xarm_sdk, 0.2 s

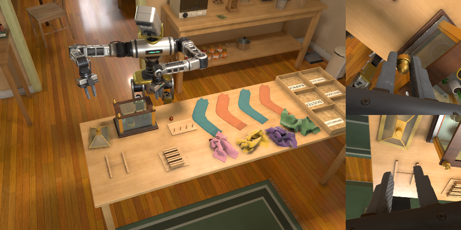R 444 -428 319, 28 9 -96, -50 87 -6, 30. L 378 -16 197, 0 1 -100, 63 -78 -1, 19. Base. Camera 1832 -247 1449, -70 16 -69, 20 98 3
right.set_servo_cartesian([444.4, -427.5, 318.7, -176.2, 16.4, -149.2])
right.set_gripper_position(228)
left.set_servo_cartesian([377.6, -15.8, 196.7, -179.6, -0.2, 39.0])
left.set_gripper_position(149)
base.move(0.0, 0.0, 0.0)

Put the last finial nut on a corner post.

right.set_servo_cartesian([444.3, -427.6, 318.5, -176.3, 16.4, -149.2])
left.set_servo_cartesian([345.8, -65.2, 205.7, -179.8, 0.0, 39.0])
left.set_gripper_position(0)
